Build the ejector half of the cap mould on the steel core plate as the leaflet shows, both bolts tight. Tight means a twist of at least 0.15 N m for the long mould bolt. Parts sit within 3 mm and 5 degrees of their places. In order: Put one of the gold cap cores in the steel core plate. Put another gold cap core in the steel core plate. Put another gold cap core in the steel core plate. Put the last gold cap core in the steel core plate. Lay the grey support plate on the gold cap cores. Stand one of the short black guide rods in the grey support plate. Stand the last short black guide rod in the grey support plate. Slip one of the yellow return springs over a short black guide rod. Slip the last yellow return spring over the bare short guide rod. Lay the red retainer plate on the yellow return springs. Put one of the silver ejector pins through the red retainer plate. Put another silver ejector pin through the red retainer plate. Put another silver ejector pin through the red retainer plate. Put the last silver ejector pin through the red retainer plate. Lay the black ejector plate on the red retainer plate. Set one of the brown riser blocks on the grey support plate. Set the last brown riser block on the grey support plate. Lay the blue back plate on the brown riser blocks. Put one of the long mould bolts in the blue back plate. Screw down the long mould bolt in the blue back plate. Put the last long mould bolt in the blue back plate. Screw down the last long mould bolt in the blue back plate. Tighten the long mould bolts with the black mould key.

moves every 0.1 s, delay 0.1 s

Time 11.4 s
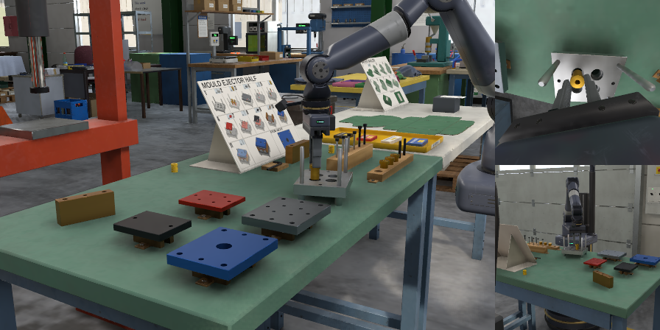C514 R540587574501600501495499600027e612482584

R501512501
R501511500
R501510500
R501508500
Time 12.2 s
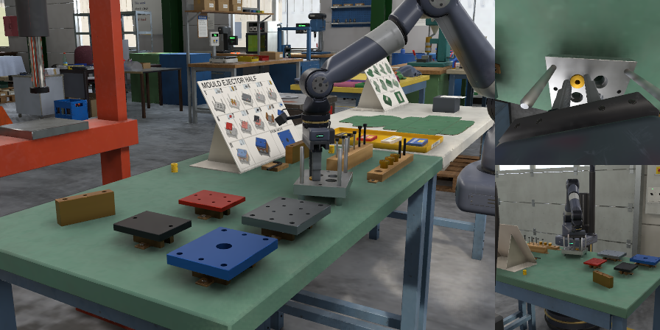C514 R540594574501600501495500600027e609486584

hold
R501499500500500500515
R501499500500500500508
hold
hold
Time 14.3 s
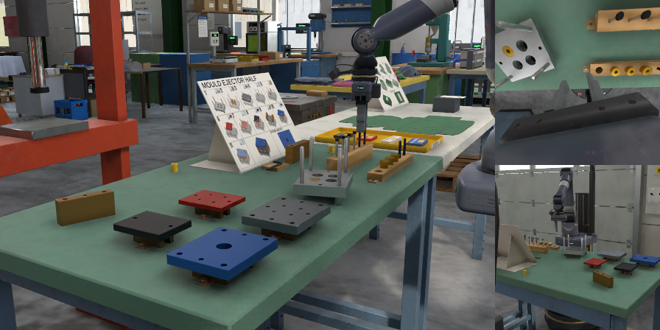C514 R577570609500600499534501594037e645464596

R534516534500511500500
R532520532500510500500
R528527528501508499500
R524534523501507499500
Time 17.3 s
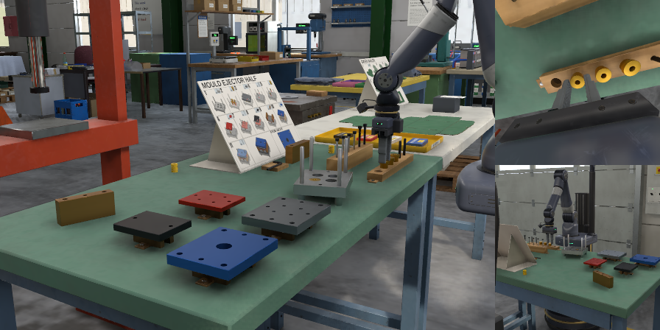C514 R597597629500600500553500584027e640467607

R501496500
R500492500
R500486501
R501481501
R501482500
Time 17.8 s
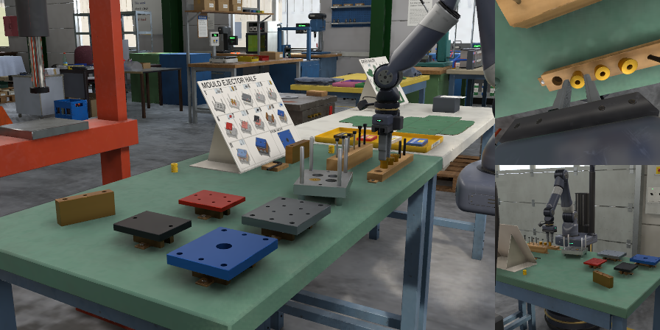C514 R597594629500600500553500584027e642466606

R500486500
R500492500
hold
hold
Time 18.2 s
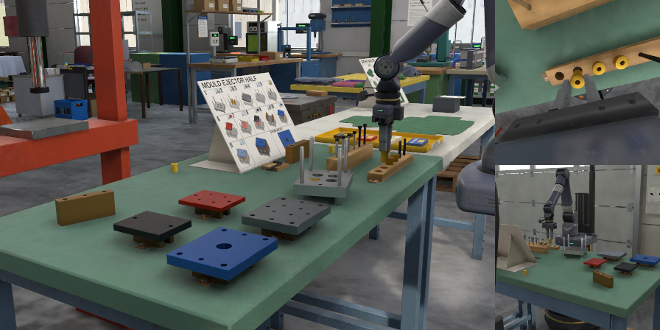C514 R597588629500600500554500584027e647464604

R499491499
R497481496
R490471487
R482466477500501500500
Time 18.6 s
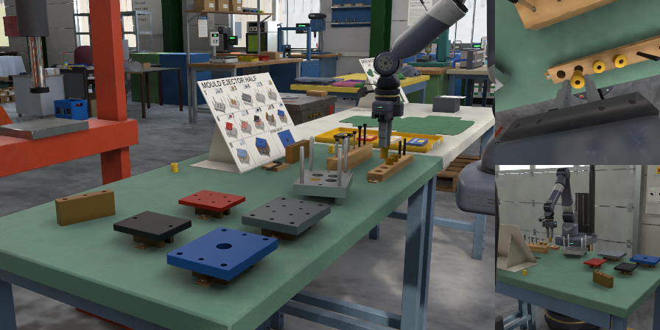C514 R596584628500600500554500584027e649464602

R476468470
R473471465500502500500
R471475463
R470478462499502500500
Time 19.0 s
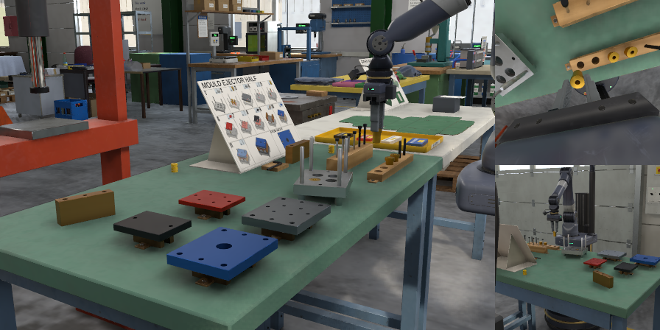C514 R586570616500600501555499583027e653462597

R469481461499502500500
R469484461
R467486460499502500500
R468490460
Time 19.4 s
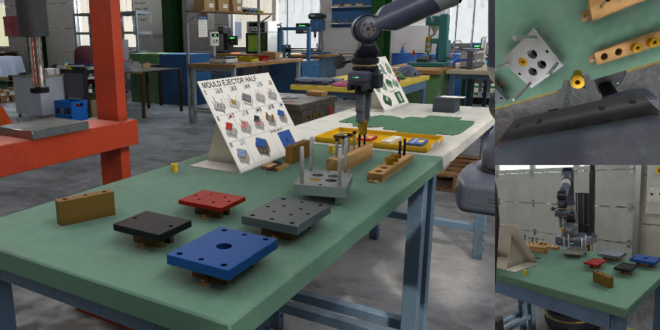C514 R572562599501600501557499582027e648463593

R468497460500502500500
R469505461
R472519465499501501500
R476531470499501501500
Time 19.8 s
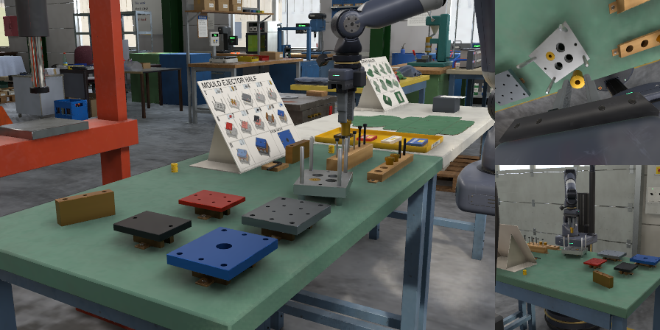C514 R558561582501600501559498580027e635468588

R484540480
R491545488500501500500
R496537496
R500526499
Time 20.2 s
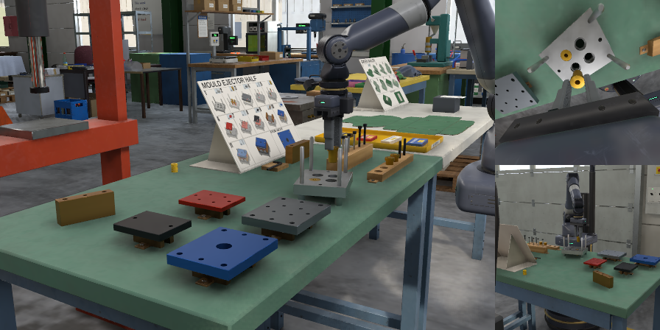C514 R550577572501600501560499580027e622475584

R501511501
hold
R501499501
hold
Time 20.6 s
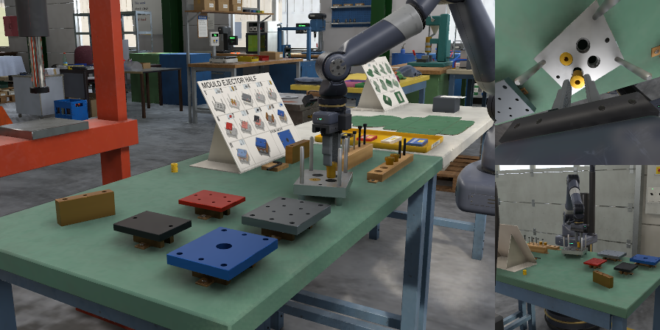C514 R549584571501600501561499580027e619477583

hold
R501499500
R501500500
R501502500
R501505500
R501507500
R501509501
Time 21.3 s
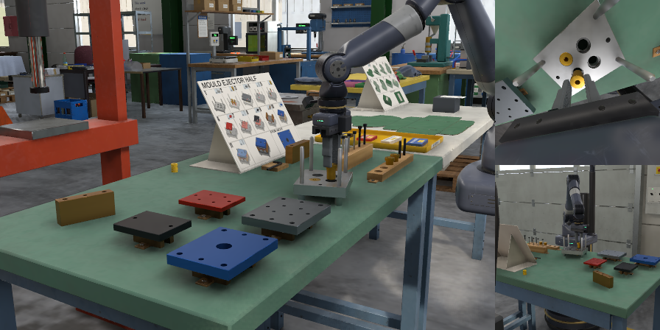C514 R549586571501600501561499580027e618478583

R501511501
R501512501
R502512500
R501509500
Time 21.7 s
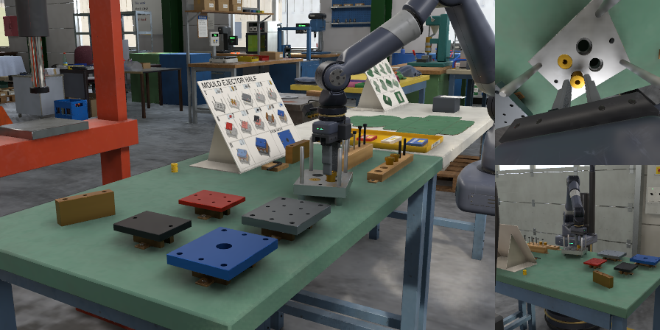C514 R549591571501600501561499580027e615480582

R501506500
R501503501
hold
hold
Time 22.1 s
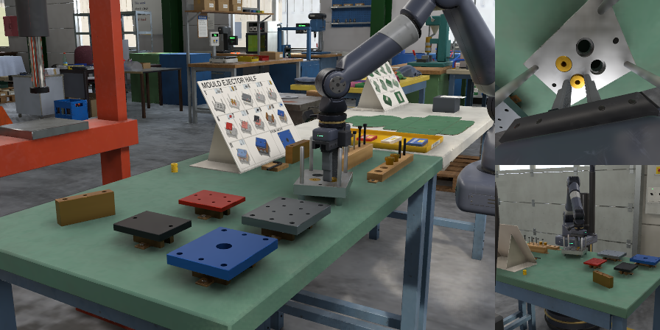C514 R549594571501600501561499580027e614481582

R501499500
hold
R501499500500500501515
R501499501500500501508
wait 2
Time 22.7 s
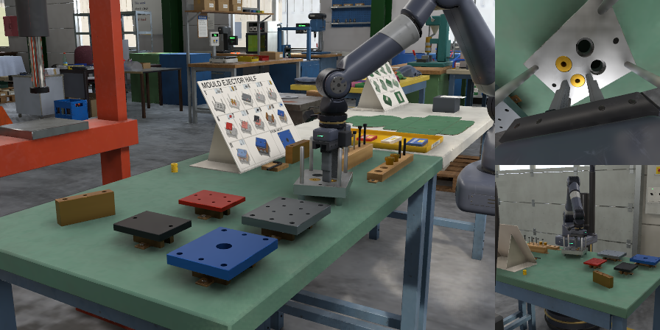C514 R549594571500600501561499580035e614481582

R501495500
R501486500
R502473502
R504460505
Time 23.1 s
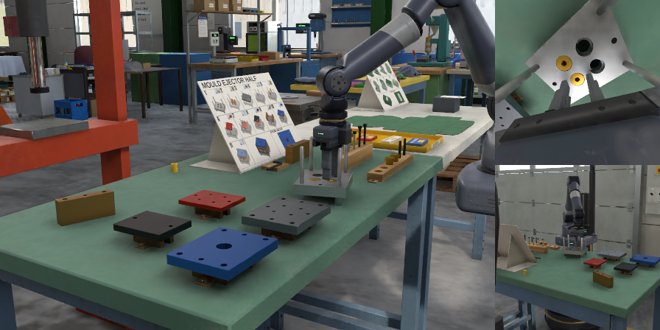C514 R549592571500600501561499580035e615480582

R509453512500500500505
R516454519500499500500
R523464528500499499497
R527476535500499499500
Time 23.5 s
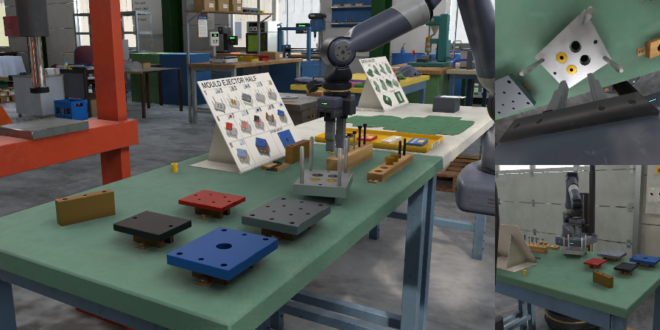C514 R553573576500600501560500580040e627472586

R530488539500499500500
R533497542500498500500
R533505541
R533510541500499500500
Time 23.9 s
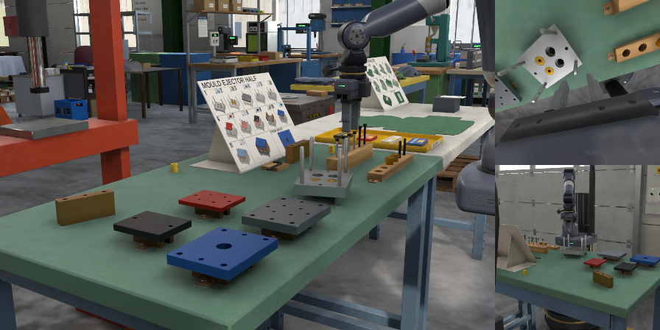C514 R566567592500600500558500581037e640466592

R532514541500499500500
R531516540501498500500
R531517540
R530517539501499500500
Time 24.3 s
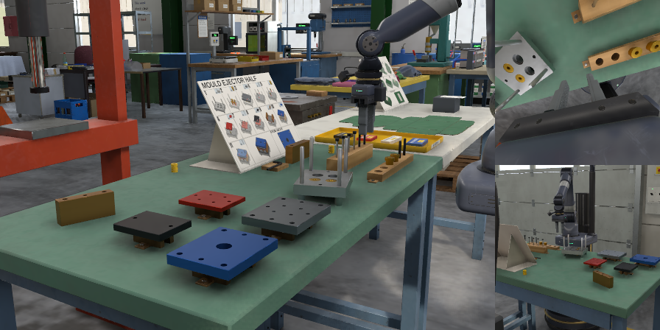C514 R580573609500600500557500582037e647463596

R531519539500499500500
R530520538500498500500
R529522538
R528523537501499499500
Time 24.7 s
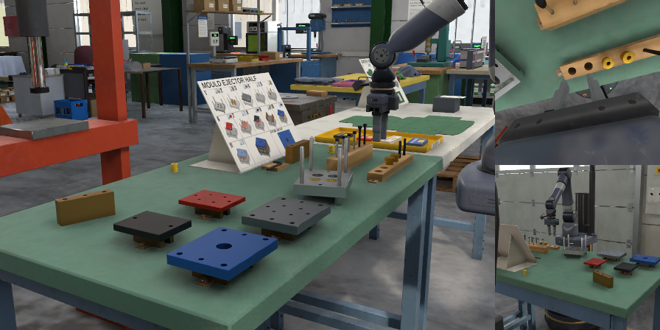C514 R593581626500600499555501584037e650463601

R524523530501499499500
R515520519501499500500
R507513509
R503506504
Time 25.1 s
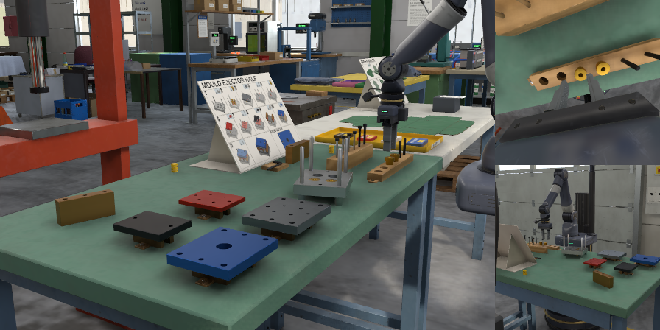C514 R603591638500600499554500584037e647465608

hold
hold
hold
R500503500
R500507500
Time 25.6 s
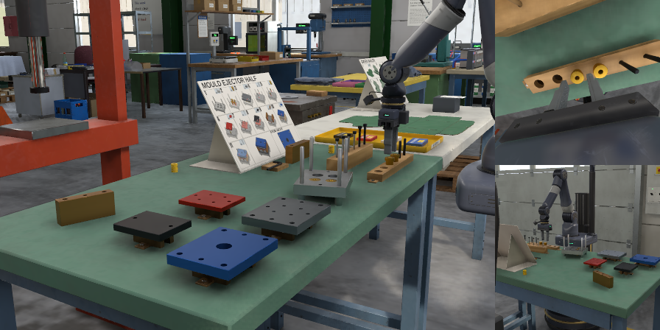C514 R604592639500600500554500584037e646466609

R500508500
R500507500
R500505500
R501503500
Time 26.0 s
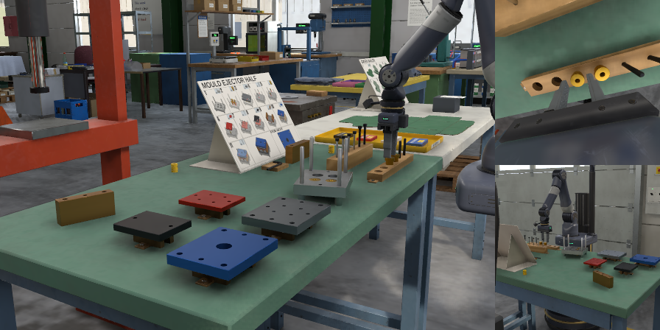C514 R604595639500600500554500584037e644467611

R501502500
hold
hold
R500500500500500500481
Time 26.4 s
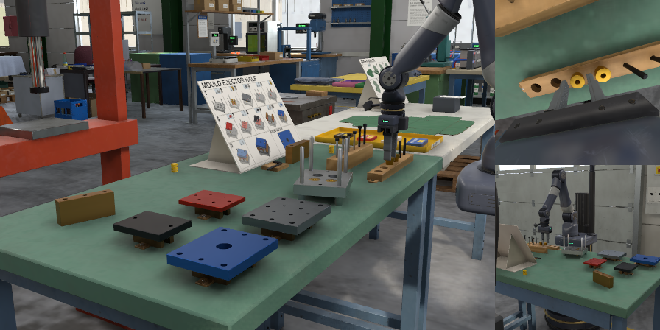C514 R604597639500600500554500584037e643467612

hold
hold
R501499500
hold
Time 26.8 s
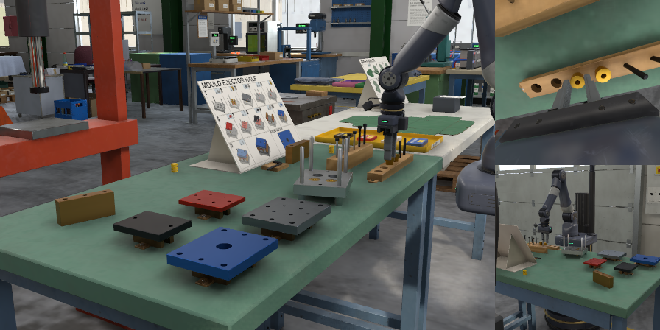C514 R603597639500600500554500584027e643467612

R501496500
R500492500
R500486500
R501481500
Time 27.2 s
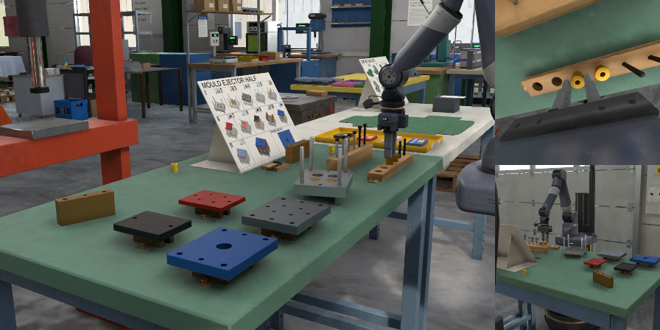C514 R603594639500600500554500584027e644467611

R501482500
R501487500
R500493500
hold
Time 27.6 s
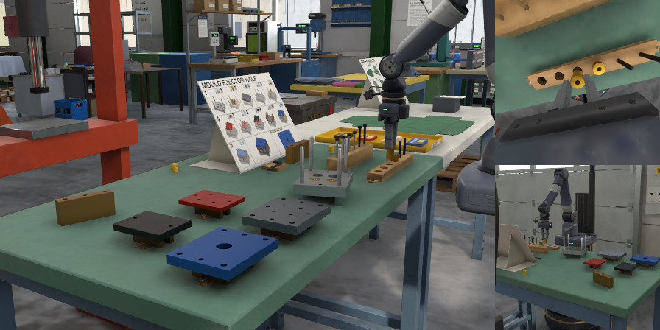C514 R604588639500600500554500584027e649464607

hold
hold
R497492498
R492484493
R482479482500501500500
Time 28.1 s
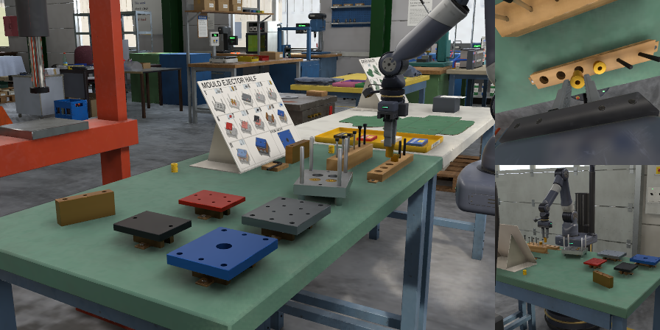C514 R602585638500600500554500584027e650464606

R471479472
R464481467500501500500
R462485465499502500500
R462488465499502500500
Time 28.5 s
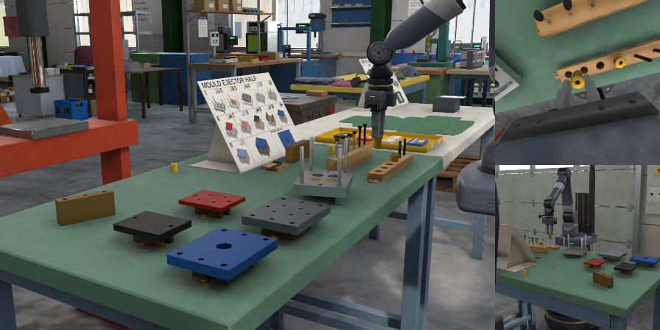C514 R589577626501600501555499583027e650463601

R462490465
R461492464500502501500
R461493464
R462494464499502500500
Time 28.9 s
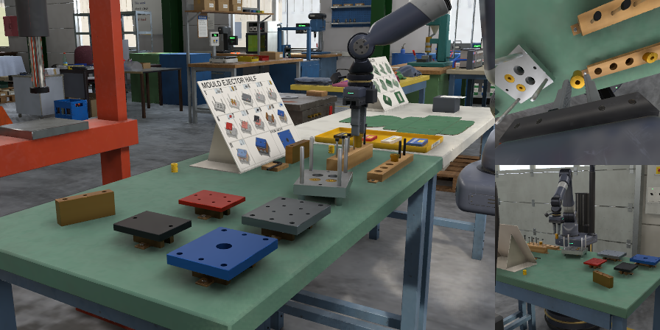C514 R572573611501600501558499582027e642465598

R461496464
R460500464
R462506465500502501500
R466515468
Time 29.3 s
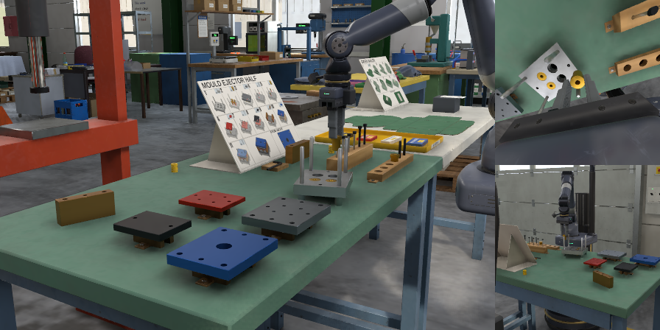C514 R554573595501600501559499581027e629470594

R470523472
R482524483
R492521493499501500500
R499511500
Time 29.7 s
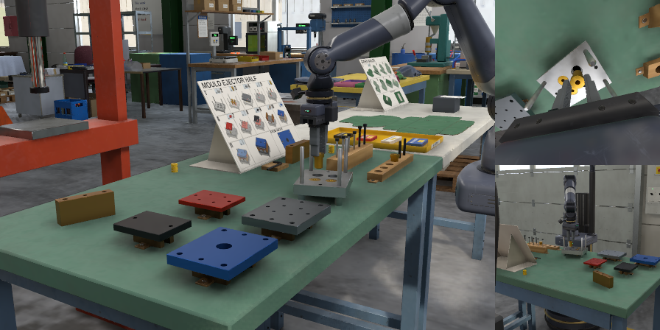C514 R543582585501600501560499580027e616479589

R501503501
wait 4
R502499501
R502498501
R502498501
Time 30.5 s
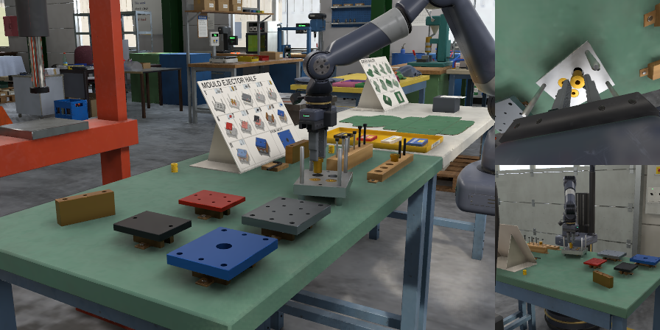C514 R543584585501600500561499579027e615480589

hold
hold
R501501501
R501503500
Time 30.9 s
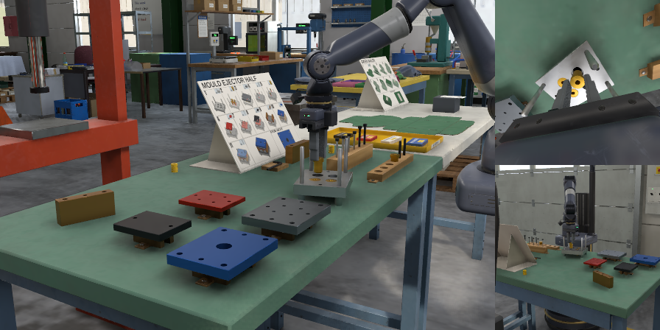C514 R543584585501600500561499579027e615480589

R501506500
R501508500
R501511501
R501512501
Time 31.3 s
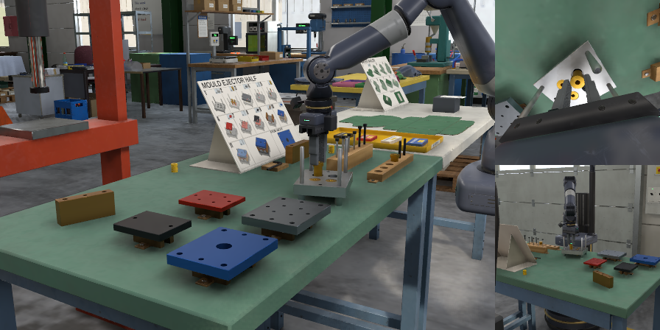C514 R543588585501600500561499579027e614481589

R501511501
R501510501500500501500
R501508500
R502505500
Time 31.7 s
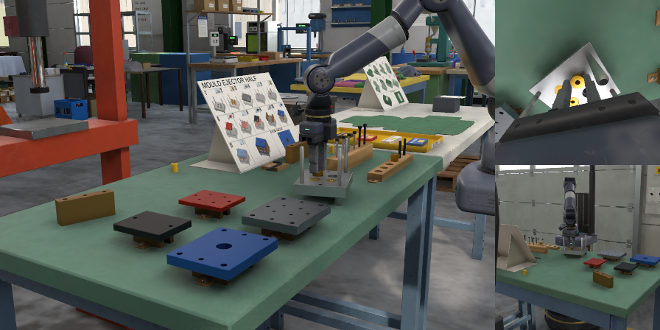C514 R543593585500600500561500579027e611483589

hold
R501500501
R501499501
hold
R501499500500500500514
